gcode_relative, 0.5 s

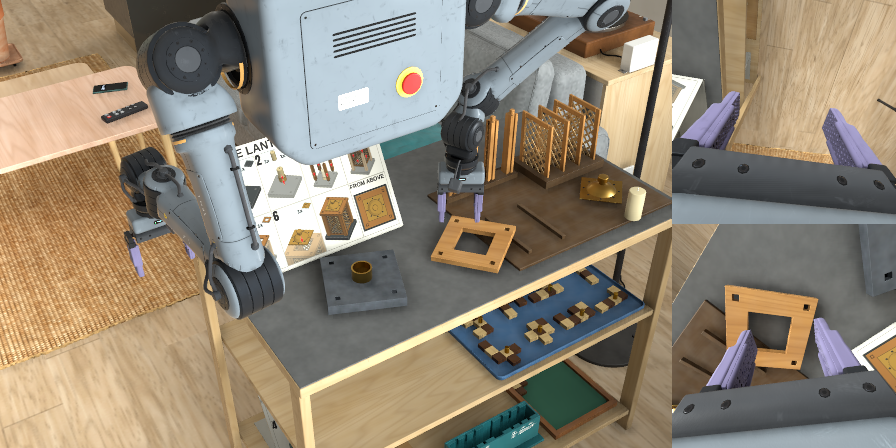R 147 -341 953, 0 0 -100, 56 83 0, 66. L 275 279 1009, 0 0 -100, 0 100 0, 94. Base. Camera -991 533 1966, 72 -36 -59, -48 -87 -5

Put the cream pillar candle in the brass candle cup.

T1 G91 G1 X-21.6 Y-97.6 Z1.1 A-0.2 B0.2 C-8.9 S65.5
